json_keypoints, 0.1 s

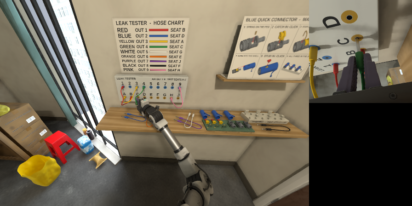R 895 82 981, 84 55 0, 0 0 -100, 13. Base. Camera 259 -5 1365, 84 -5 -54, -6 -100 0
{"arm": {"points": [794.2, 16.0, 980.4, 894.5, 81.9, 996.9, 894.5, 81.9, 964.3]}, "base": [0.0, 0.0, 0.000]}

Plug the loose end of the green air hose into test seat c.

{"arm": {"points": [806.1, 14.3, 980.3, 906.4, 80.2, 990.6, 906.4, 80.2, 970.6]}, "base": [0.1, 0.0, 0.000]}
